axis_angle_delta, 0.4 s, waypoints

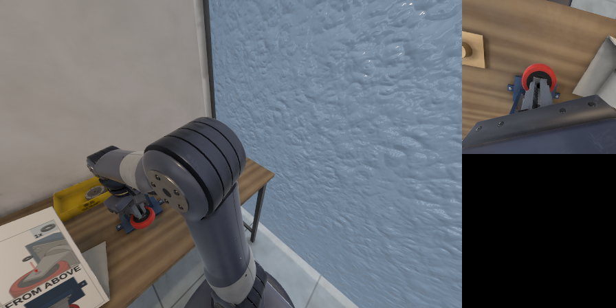R 432 96 106, 0 1 -100, -45 89 1, 9. Base. Camera 1 92 585, 55 -57 -61, -72 -70 0

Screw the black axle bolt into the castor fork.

position: 0.0 0.0 -0.1; rotation: -0.14 0.22 0.97 0.3; gripper: 2.4
base: 0.0 0.0 0.0
